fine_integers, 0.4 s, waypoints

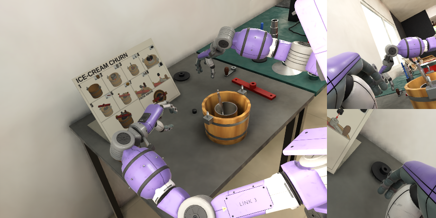R 768 -124 874, 0 0 -100, 100 0 0, 62, tips 15 9 124, 23 85 126, 6 85 125, -10 40 66. L 576 251 944, 4 -74 -67, -35 61 -71, 37, tips 15 -21 124, 24 -72 125, 6 -72 125, -10 -40 66. Base. Camera -26 679 1557, 66 -44 -61, -64 -76 -14
76802,-12410,87427,22187,22192,47,6174,1500,851,12439,2347,8530,12554,628,8521,12533,-1031,3996,6637,57633,25070,94395,5222,-27219,12276,3676,1487,-2067,12422,2409,-7250,12497,633,-7236,12520,-993,-4011,6594,0,0,0

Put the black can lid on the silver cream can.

77077,-12413,87179,22206,22217,1,6211,1514,823,12440,2344,8547,12554,632,8534,12534,-1031,3996,6646,57935,25066,94199,5235,-27188,12250,3686,1474,-2050,12415,2402,-7237,12489,657,-7230,12523,-1008,-4006,6560,8354,-1,-20
